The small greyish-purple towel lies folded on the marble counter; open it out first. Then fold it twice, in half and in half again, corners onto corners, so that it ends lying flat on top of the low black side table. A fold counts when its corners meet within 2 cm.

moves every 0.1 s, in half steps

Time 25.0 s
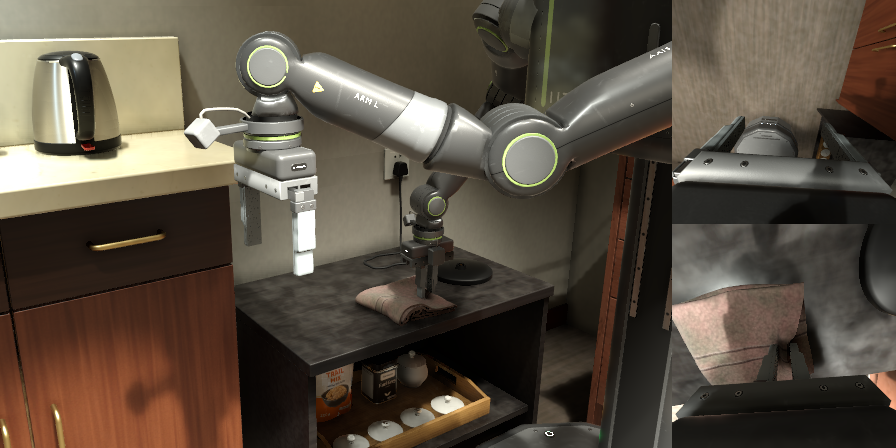C517 R548651598500600500588500547024e593540611 L483568432500600500443500582110e552536435

R500500500
hold
hold
hold
R502502500
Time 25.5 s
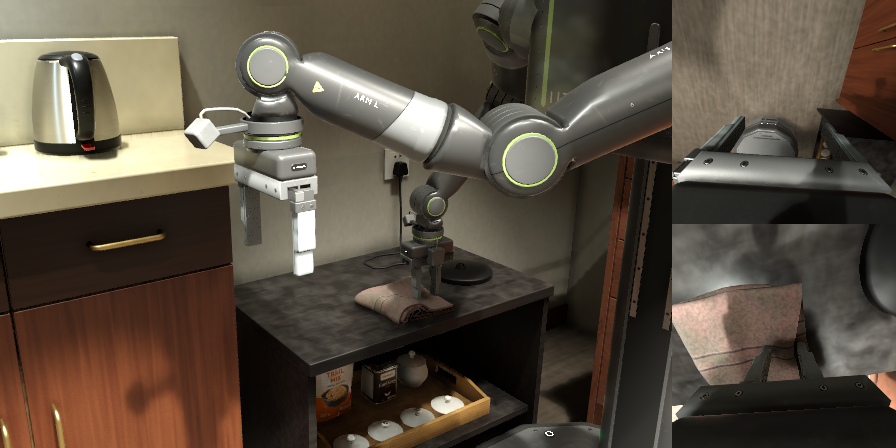C517 R548652598500600500588500547037e593540611 L483568432500600500443500582110e552536435

R504502501500500500494
hold
hold
hold
hold
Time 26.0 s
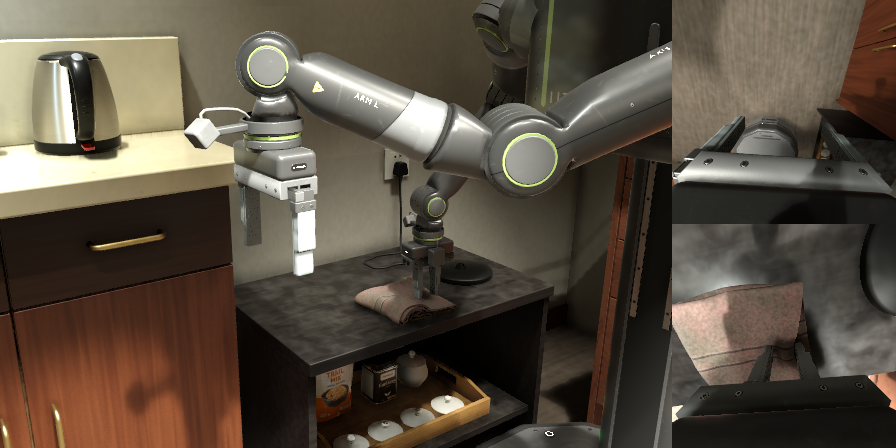C517 R548652599500600500588500547031e593540611 L483568432500600500443500582110e552536435

R502500500500500500494
hold
R502498500500500500494
hold
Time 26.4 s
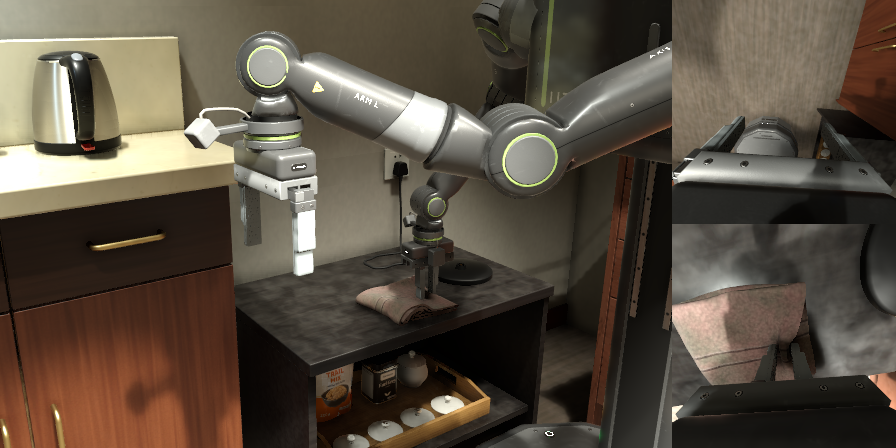C517 R548652599500600500588500547020e593540611 L483568432500600500443500582110e552536435

R502500500500500500494
R500500500
R500500500500500500495
hold
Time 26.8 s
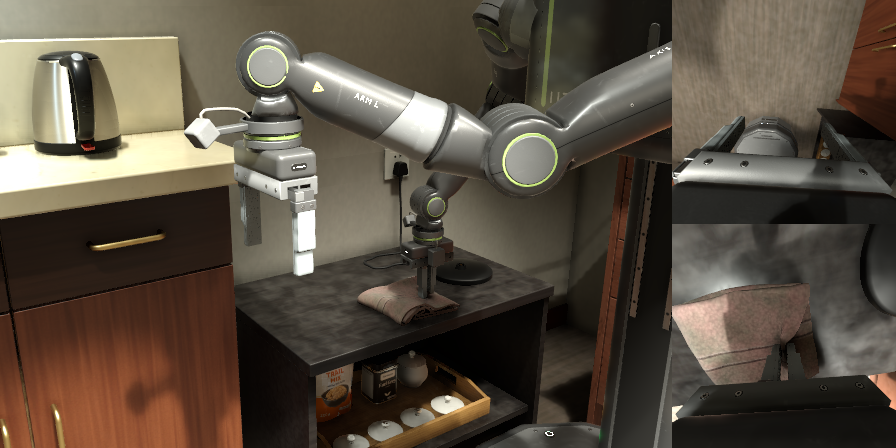C517 R548652599500600500588500547009e593540611 L483568432500600500443500582110e552536435

R502498500500500500497
hold
hold
hold
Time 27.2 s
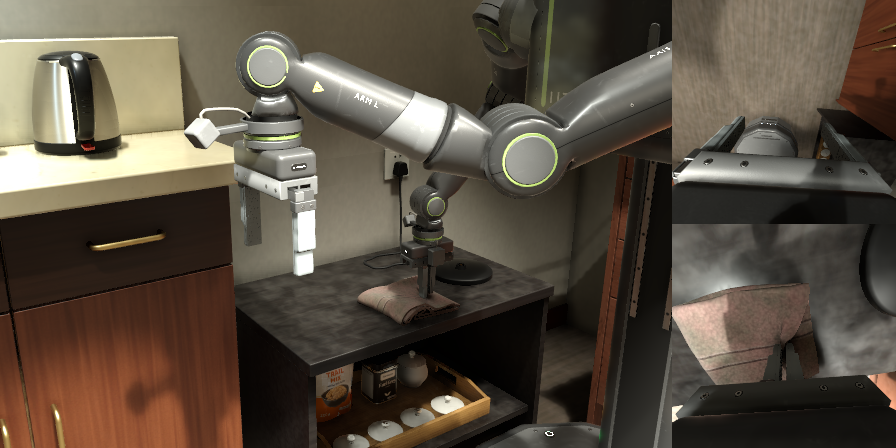C517 R548652599501600500588500547005e593540611 L483568432500600500443500582110e552536435

R502500500500500500497
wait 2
R502498498500500500504
R502498498500500500526
hold
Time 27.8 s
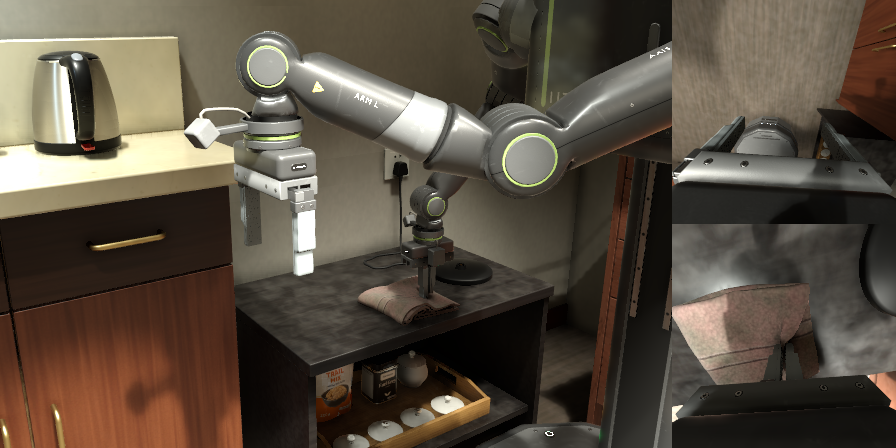C517 R548652599501600500588500547011e593540611 L483568432500600500443500582110e552536435

R500500500
hold
R500498500500500502507
R502486500
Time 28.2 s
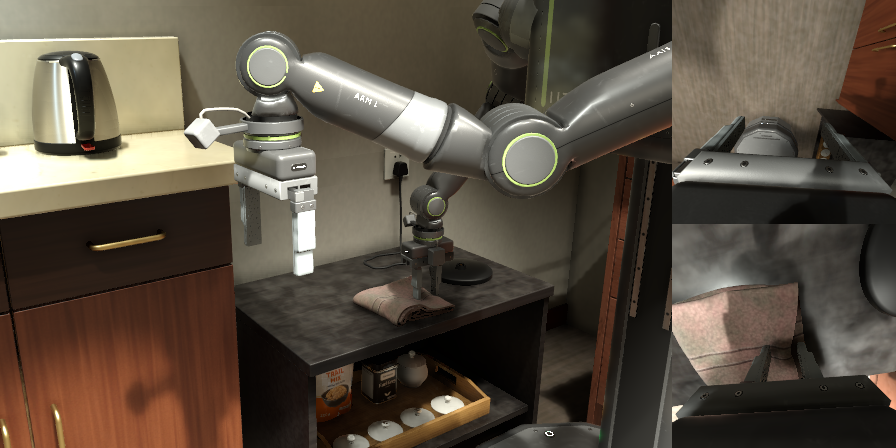C517 R548652599500600500588500547037e593540611 L483568432500600500443500582110e552536435

R506474503502496500500
R515476508502486500500
R520486513500478500500
R515494508498484500500
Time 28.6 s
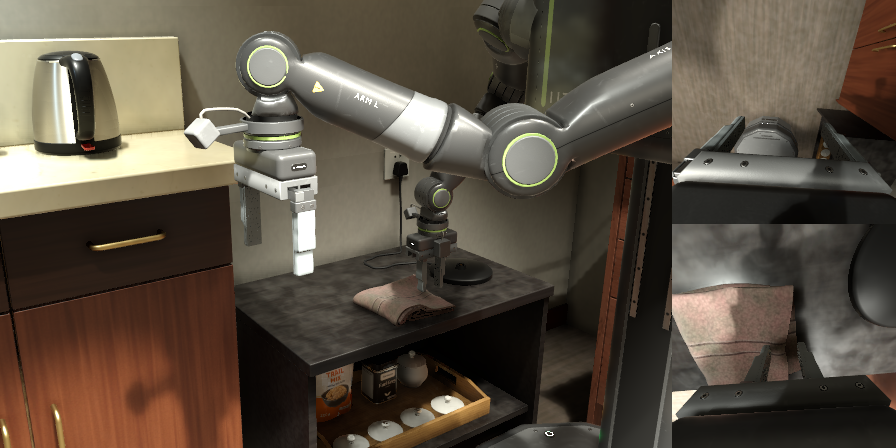C517 R551648601500600500583500556037e594535613 L483568432500600500443500582110e552536435

hold
hold
hold
R493508493499500504500
R486518486497500508500
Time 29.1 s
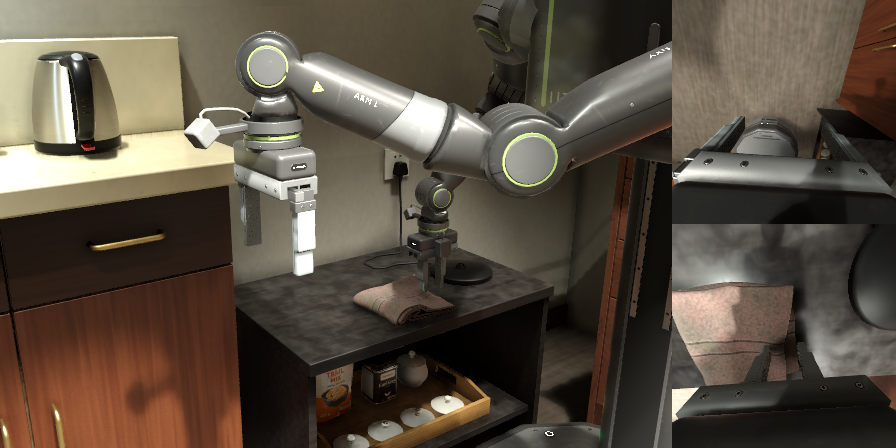C517 R551648601500600500582500557037e594535613 L483568432500600500443500582110e552536435

R489522488
R499520496
R500512498
hold
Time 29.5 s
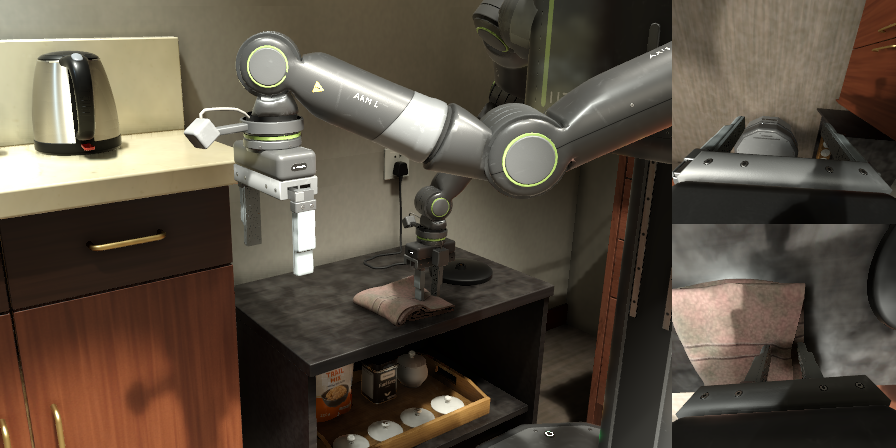C517 R549653599497600498582503557037e594540610 L483568432500600500443500582110e552536435

hold
R500498498500500500494
hold
R502500500
R502500500
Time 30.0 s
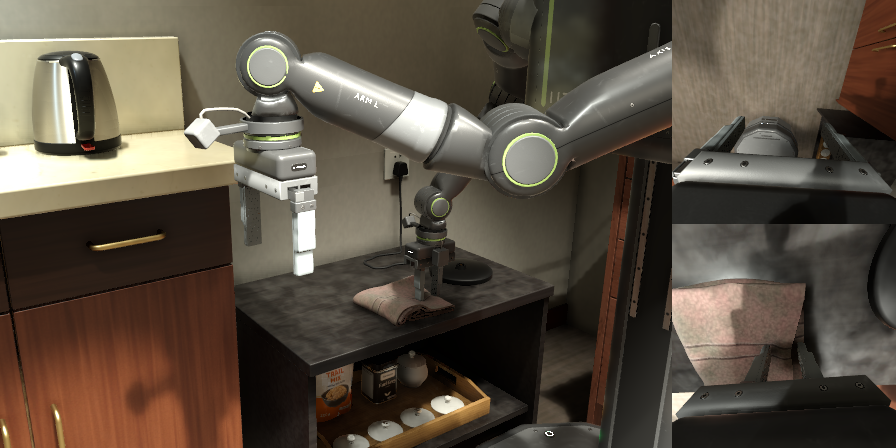C517 R549652599497600498582503557035e594540610 L483568432500600500443500582110e552536435

hold
R502500500500500500494
hold
R502500500500500500494
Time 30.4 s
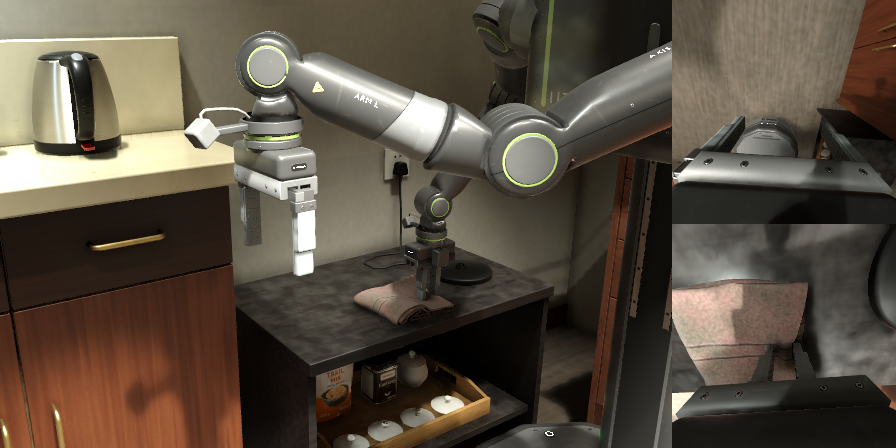C517 R549653599497600498582503557026e594540610 L483568432500600500443500582110e552536435

hold
R502498500500500500494
hold
R502500500500500500495
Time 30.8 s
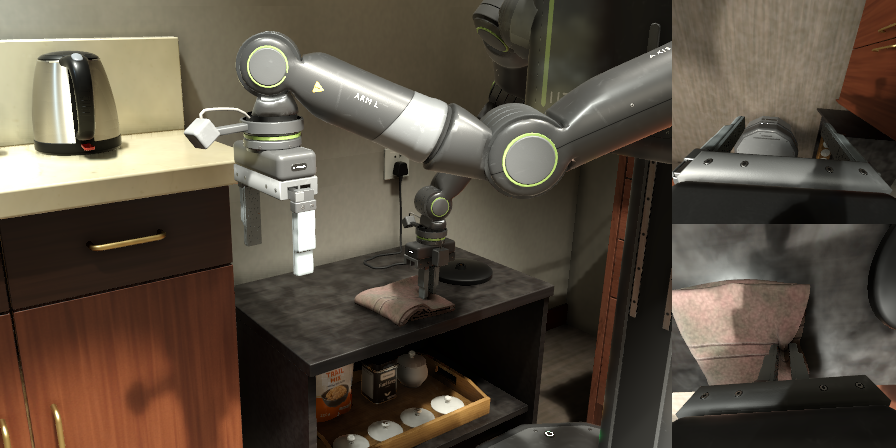C517 R549652599497600498582504557014e594540610 L483568432500600500443500582110e552536435

hold
R502500500500500500497
hold
hold
hold
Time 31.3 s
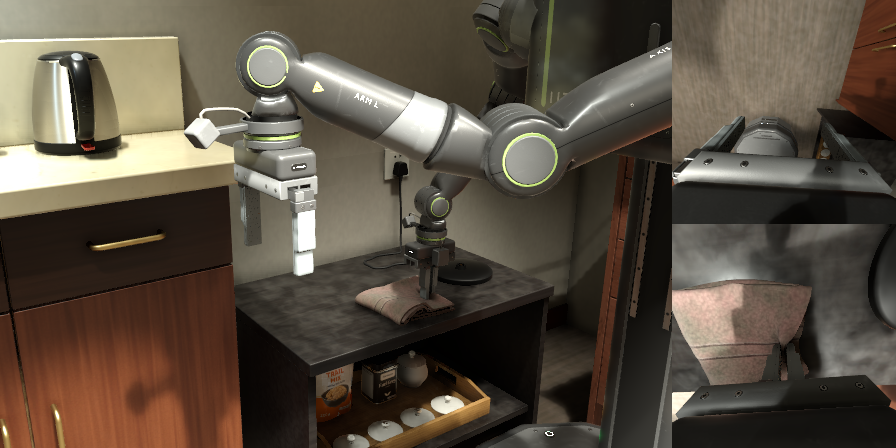C517 R549652599497600498582504557007e594540611 L483568432500600500443500582110e552536435

R502500500500500500497
R502500500500500500504
R502500500500500500504
hold
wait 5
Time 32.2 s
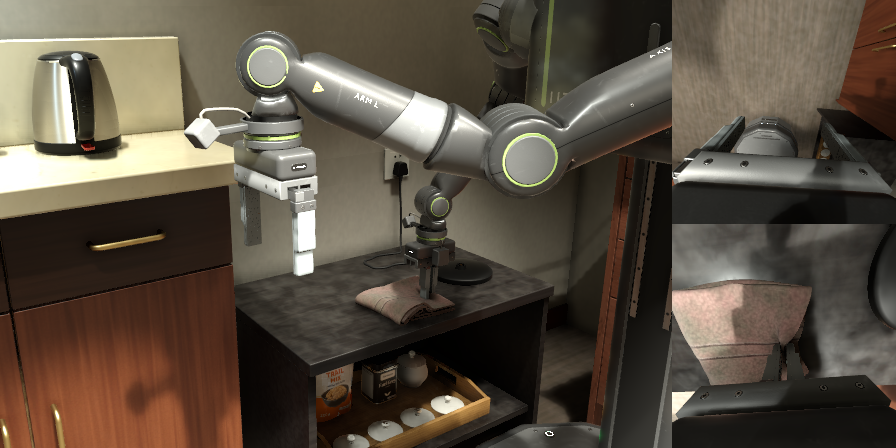C517 R549652599497600497582504557007e594539611 L483568432500600500443500582110e552536435

R496480497504500497500
R491460495507500493500
R491454493505500493500
R491458491505500493500
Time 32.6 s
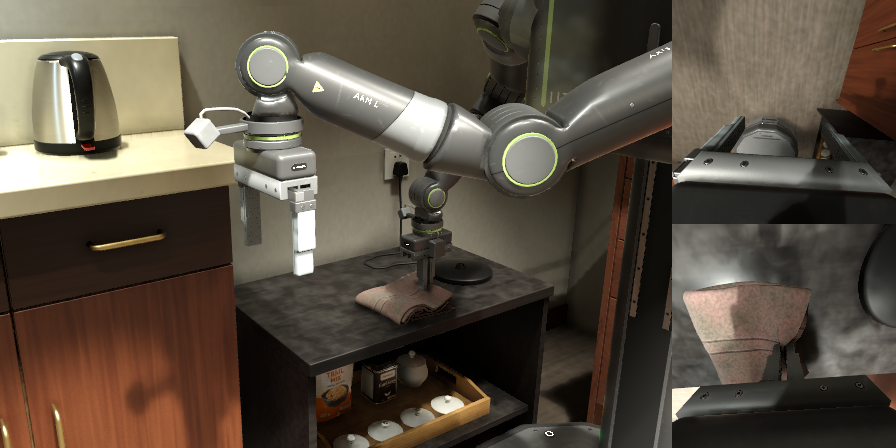C517 R547646598501600501582499557006e591535614 L483568432500600500443500582110e552536435

R495474495
R500490500
hold
hold
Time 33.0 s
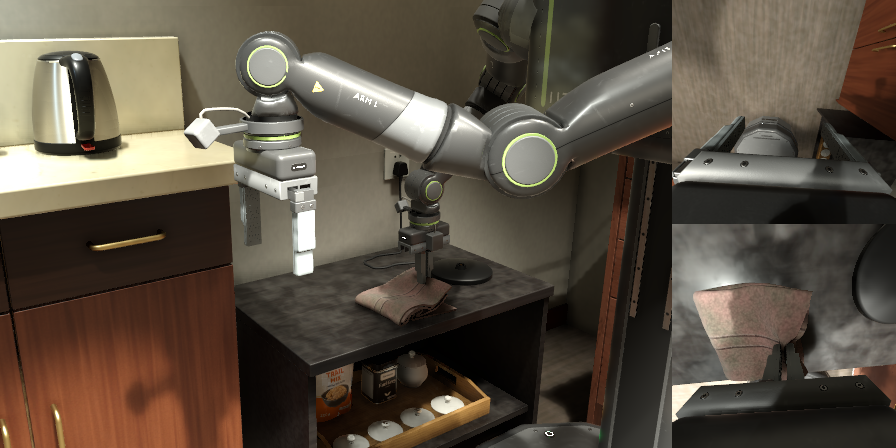C517 R547642597503600502582496557006e589532615 L483567432500600500443500582110e552536435

hold
hold
R482474487503500494500
R463450475508500489500
R452446467510500487500
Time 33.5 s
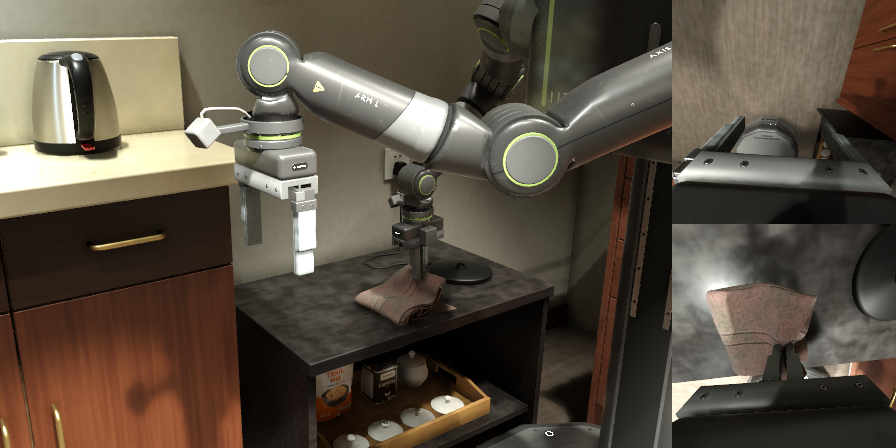C517 R542637595507600505582491557006e583530617 L483567432500600500443500582110e552536435

R448452467508500487500
R446458465508500489500
R445464462508500489500
R441472460508500489500
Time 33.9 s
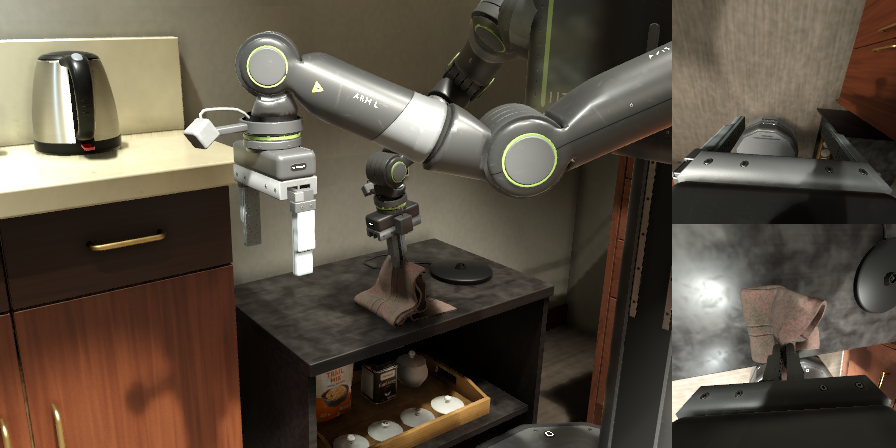C517 R530628587516598511581480556006e568532617 L483568432500600500443500582110e552536435

R437480459507500491500
R437488459505500491500
R437494459505500491500
R437500457505500495500
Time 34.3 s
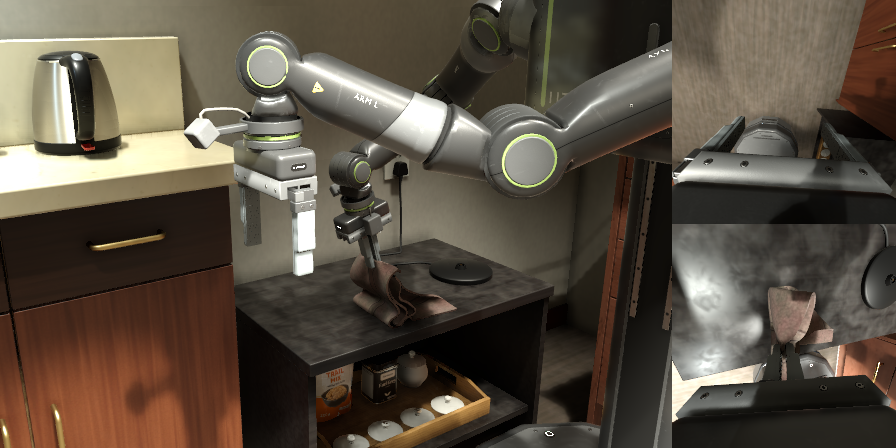C517 R516625578524596516579472555006e557544610 L483568432500600500443500582110e552536435

R437506457504500497500
R439514460500500500500
R441522460497500504500
R445530462497500508500
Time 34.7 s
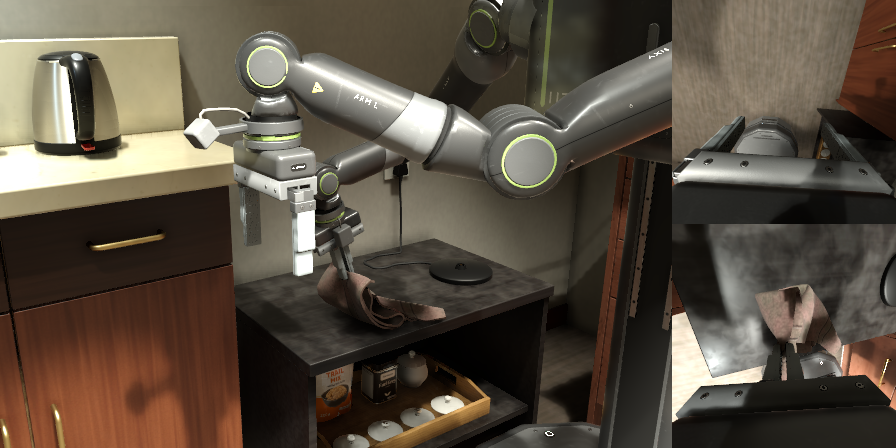C517 R502628568524596516579471554006e548557598 L483568432500600500443500582110e552536435

R446538465495500509500
R452546469494500511500
R459550472494500511500
R474546480494498511500
